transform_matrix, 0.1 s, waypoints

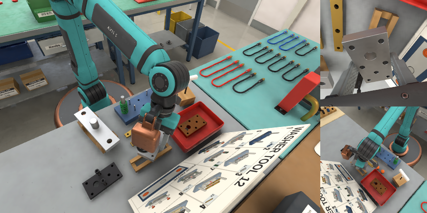R 677 77 76, 20 -30 -93, 83 56 0, 56. Camera 892 -63 575, -51 37 -77, 52 85 6
matrix: -0.520 0.831 0.198 0.677 0.775 0.557 -0.300 0.077 -0.360 -0.002 -0.933 0.076; gripper: 0.056

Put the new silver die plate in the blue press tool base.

matrix: -0.634 0.733 0.246 0.672 0.684 0.680 -0.263 0.081 -0.360 0.001 -0.933 0.078; gripper: 0.046
